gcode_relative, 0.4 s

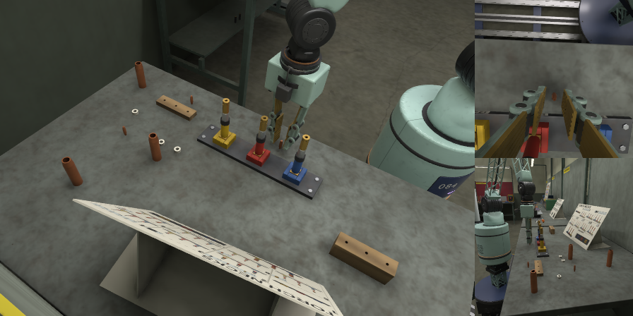R -32 -508 45, 0 0 -100, 77 63 0, 29. Base. Camera 545 -818 699, -62 20 -76, 23 97 6

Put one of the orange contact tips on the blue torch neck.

G91 G1 X1.1 Y0.4 Z-6.5
